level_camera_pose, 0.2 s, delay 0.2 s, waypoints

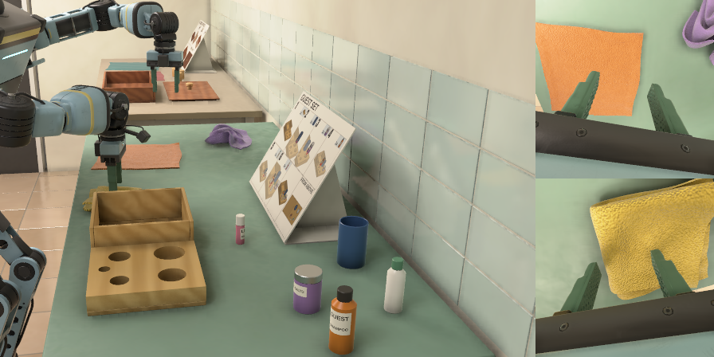R -386 548 1523, 0 100 0, 7 0 -100, 62. L -324 387 2001, -1 100 0, 100 1 -2, 60. Base. Camera 1391, 1 33 95, 100 -2 0
R403637631500600500507500400062 L419597750499600500600501498060 B500500500

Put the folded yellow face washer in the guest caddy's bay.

R403639631500600500507500400062
